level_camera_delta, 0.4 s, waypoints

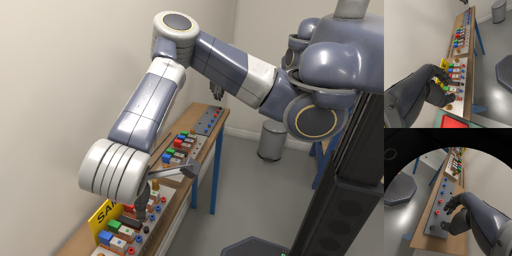R 157 494 1127, 0 100 -1, -51 0 -86, 26, tips 15 26 125, 24 68 126, 6 68 125, -10 40 66, -21 39 60. L -101 401 326, 0 100 0, 24 0 -97, 27, tips 15 -26 124, 24 -67 125, 6 -67 125, -10 -40 66, -21 -39 59. Base. Camera 581, 1 52 85, 100 -2 0

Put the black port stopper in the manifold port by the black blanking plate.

R512544524500490500501t500499500i499500500m500500500r500500500l500500500 L500500500500500500501t500500500r500500499l500500500 B500500500
